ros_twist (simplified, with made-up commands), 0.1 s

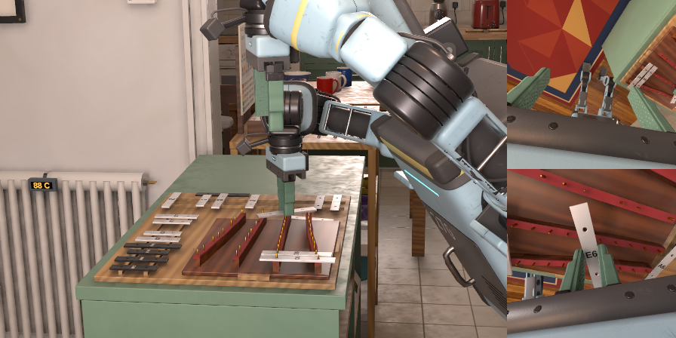R 369 -263 92, 0 -1 -100, 15 -99 1, 19. L 471 146 365, 0 0 -100, 0 -100 0, 110. Base. Camera 679 1368 600, -14 -96 -25, -99 16 -3

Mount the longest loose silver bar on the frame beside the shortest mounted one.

right_twist: {linear: {x: 0.007, y: 0.263, z: 0.002}, angular: {x: 0.02, y: 0.04, z: -1.07}}
right_gripper: {position: 0.000}
left_twist: {linear: {x: 0.000, y: 0.000, z: 0.000}, angular: {x: 0.00, y: 0.00, z: 0.00}}
left_gripper: {position: 0.110}
cmd_vel: {linear: {x: 0.000, y: 0.000}, angular: {z: 0.00}}
